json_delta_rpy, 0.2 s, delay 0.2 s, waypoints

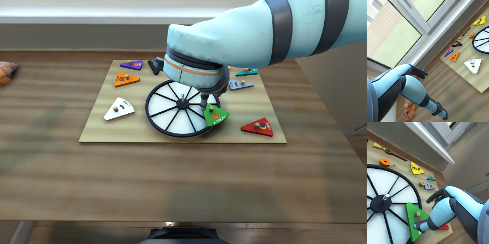R 526 -72 862, 0 0 -100, 73 -69 0, 34, tips 13 8 105, 13 71 106, 5 37 62. L 454 365 1041, 0 0 -100, -100 0 0, 81, tips 13 10 103, 18 -89 104, 3 -90 105. Base. Head 0 35. Camera 268 2 1154, 54 0 -84, 0 -100 0

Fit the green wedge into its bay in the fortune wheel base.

{"right": {"position": {"x": 0.1, "y": -4.2, "z": -8.8}, "rotation": {"roll": -0.1, "pitch": 0.1, "yaw": -0.1}, "grip": 0.33, "thumb": {"thumb_x": -0.1, "thumb_y": 5.7, "thumb_z": 0.0}, "index": {"index_x": 0.0, "index_y": -6.7, "index_z": 0.0}, "middle": {"middle_x": 0.0, "middle_y": 0.2, "middle_z": 0.4}}, "left": {"position": {"x": -0.1, "y": -0.8, "z": 0.3}, "rotation": {"roll": 0.1, "pitch": 0.0, "yaw": 0.0}}, "base": {"forward": 0.0, "left": -0.1, "turn_left": 0.0}}
